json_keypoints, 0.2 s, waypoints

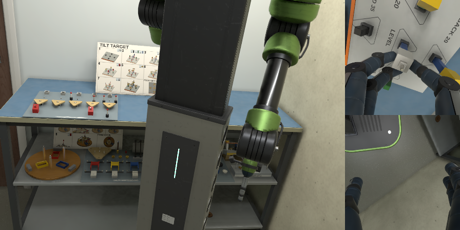R 129 -221 758, 21 0 -98, 98 0 21, 126, tips 0 -75 146, 12 74 147, -12 74 147. L 671 174 958, -2 -3 -100, 69 72 -3, 11, tips 0 17 145, 12 -17 146, -12 -4 146. Base. Camera -948 -214 1509, 86 28 -42, 36 -93 12
{"right": {"points": [104.4, -221.0, 875.2, 57.5, -221.1, 742.8, 200.5, -220.7, 772.8], "thumb": [0.0, -74.9, 145.6], "index": [11.5, 73.7, 146.7], "middle": [-11.5, 73.7, 146.7]}, "left": {"points": [673.0, 177.2, 1077.5, 681.7, 184.9, 957.1, 660.5, 162.7, 958.0], "thumb": [0.0, 17.0, 145.2], "index": [11.5, -17.4, 146.1], "middle": [-11.5, -4.4, 146.1]}, "base": [0.0, 0.0, 0.000]}

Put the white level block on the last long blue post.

{"right": {"points": [104.6, -221.1, 875.2, 57.6, -221.3, 742.8, 200.6, -220.8, 772.6], "index": [11.5, 73.6, 146.8], "middle": [-11.5, 73.6, 146.8]}, "left": {"points": [672.6, 176.7, 1074.2, 677.7, 180.6, 953.9, 663.9, 166.1, 954.5], "thumb": [0.0, 10.6, 143.1], "index": [11.5, -5.8, 141.7], "middle": [-11.5, -4.3, 146.2]}, "base": [-0.2, 0.0, 0.000]}
